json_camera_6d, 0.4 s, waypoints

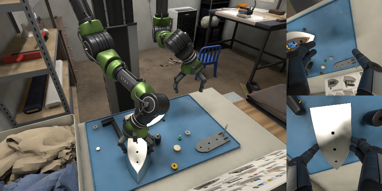R -24 213 683, 4 81 59, 100 -6 1, 77, tips 0 -47 146, 12 48 147, -12 46 147. L 212 -29 809, 4 81 59, 100 1 -9, 93, tips 0 56 145, 12 -55 146, -12 -54 146. Base. Camera 1419, -4 -81 -59
{"right": {"position": [-0.024, 0.213, 0.683], "rotation": [-0.038, -0.587, 0.809, 0.998, -0.055, 0.007], "gripper": 0.077, "thumb": [0.000, -0.047, 0.146], "index": [0.012, 0.048, 0.147], "middle": [-0.012, 0.046, 0.147]}, "left": {"position": [0.212, -0.029, 0.809], "rotation": [0.079, -0.591, 0.803, 0.996, 0.014, -0.087], "gripper": 0.093, "thumb": [0.000, 0.056, 0.145], "index": [0.012, -0.055, 0.146], "middle": [-0.012, -0.054, 0.146]}, "base": [0.000, 0.000, 0.000]}

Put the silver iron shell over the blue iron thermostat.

{"right": {"position": [-0.025, 0.206, 0.678], "rotation": [-0.039, -0.587, 0.809, 0.998, -0.055, 0.008], "gripper": 0.060, "thumb": [0.000, -0.019, 0.140], "index": [0.012, 0.024, 0.144], "middle": [-0.012, 0.024, 0.144]}, "left": {"position": [0.211, -0.029, 0.809], "rotation": [0.079, -0.591, 0.803, 0.996, 0.014, -0.087], "gripper": 0.094, "thumb": [0.000, 0.056, 0.145], "index": [0.012, -0.055, 0.146], "middle": [-0.012, -0.054, 0.146]}, "base": [0.000, 0.000, 0.000]}
